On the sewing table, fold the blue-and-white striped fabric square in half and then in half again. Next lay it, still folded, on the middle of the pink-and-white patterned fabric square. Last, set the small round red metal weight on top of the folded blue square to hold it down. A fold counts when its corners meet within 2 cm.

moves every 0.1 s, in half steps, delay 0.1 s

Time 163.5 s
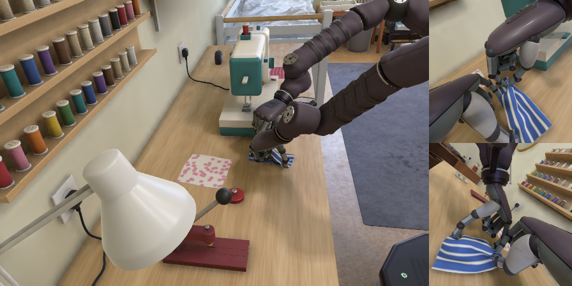C533 R525657487468592480434463435000t515536639i516550640m507537565r491536557l477535552e633565529 L529664473510598518586500450055t516508640i515410641m507465576r491467566l478468559e606556404

Lt500499500r500500502l500500502
hold
Lm500500501r500500501
Lr500500501
Lt499498500m500500501
Ll500500501
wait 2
R503492497 L505506496
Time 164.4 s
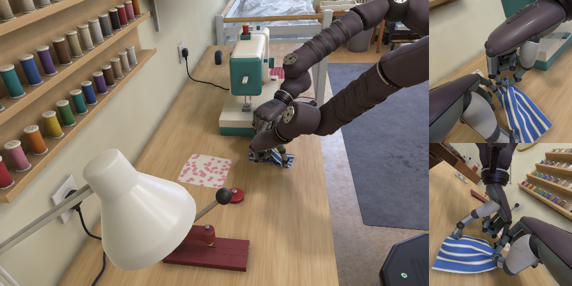C533 R525657487468592480434463435000t515536639i516550640m507537565r491536557l477535552e633565529 L529664473510598519586500450055t516508640i515410641m507465578r491467568l478468562e606556404

R504486494 L504506494501500497500t500499500i500498500m500500501r500500501
R508480491499498503500 L508506493503500497500t499505501i499493500
R508480491497496503500 L508506493505500496500t500505500i500494500m500500502r500500502l500501501
R510484493 L510506493505500496500t499513499i499486500
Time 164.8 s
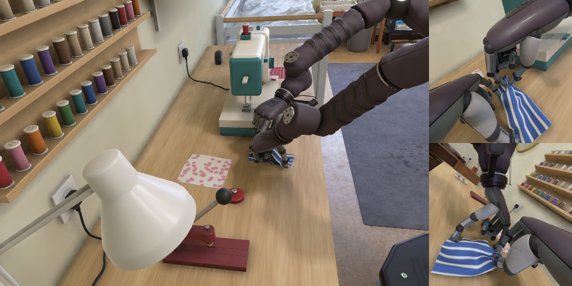C533 R526654486467592479435462434000t515536639i516550640m507537565r491536557l477535552e634564529 L530664473511597520586500450061t516511641i515405641m507465579r491467570l478468562e606556402

R511488494 L510506493505498496500t499508499i500491500
R511492494 L510506493505498496500t500510497i500484499
R508496498 L510506493505498496500i500488499
R506496500 L511504494505498496500t500503499i500490499
